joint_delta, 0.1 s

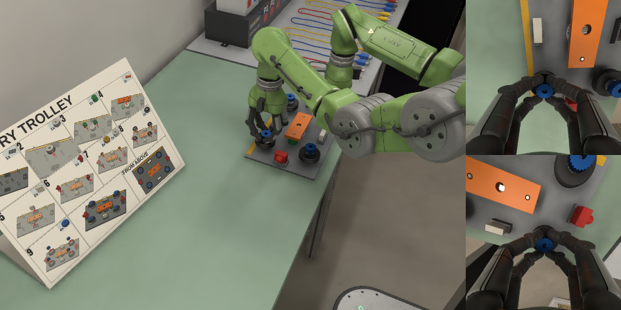R joints 15 -37 72 63 138 122 -168, 402 -284 53, 0 0 -100, 36 -93 0, 6, tips 19 -7 147, 18 15 147, -18 10 147, -18 -7 147. L joints -35 37 1 59 139 119 171, 526 -110 52, 0 0 -100, -100 5 0, 3, tips 19 12 147, 18 -8 147, -18 -8 148, -18 11 147. Torso joints 813. Base. Camera 235 685 785, 31 -65 -69, -90 -44 0

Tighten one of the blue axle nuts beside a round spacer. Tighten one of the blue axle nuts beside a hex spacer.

R501500500500499501500494t500506496i500489496m500490495r500509495 L500499501502501500500497t500487496i500512494m500514493r500484493
